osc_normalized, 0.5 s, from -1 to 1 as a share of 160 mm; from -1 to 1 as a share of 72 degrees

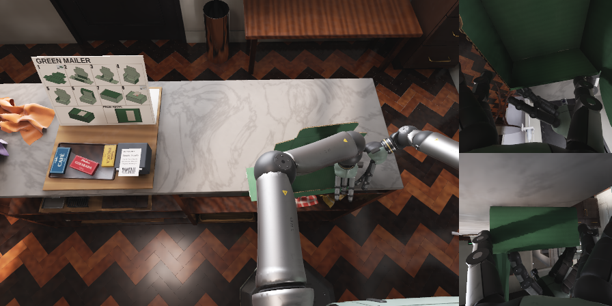R 575 -168 901, -26 77 -59, -95 -32 0, 126, tips 0 -79 144, 23 103 129, 0 74 147, -23 102 129. L 537 -127 935, 4 -31 -95, 98 -18 10, 126, tips 0 71 147, 23 -102 129, 0 -74 147, -23 -102 129. Base. Camera 200 338 1940, 40 -2 -92, -4 -100 1

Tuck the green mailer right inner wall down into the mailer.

[0.000, 0.000, 0.000, 0.000, 0.000, 0.000, -0.89, 0.000, 0.028, 0.003, 0.000, 0.000, 0.000, 0.000, 0.000, 0.000, 0.000, 0.000, 0.000, 0.000, 0.019, -0.032, 0.000, 0.000, 0.000, -0.83, 0.000, 0.038, -0.009, 0.000, 0.000, 0.000, 0.000, 0.000, 0.000, 0.000, 0.000, 0.000, 0.000, 0.000, 0.000]
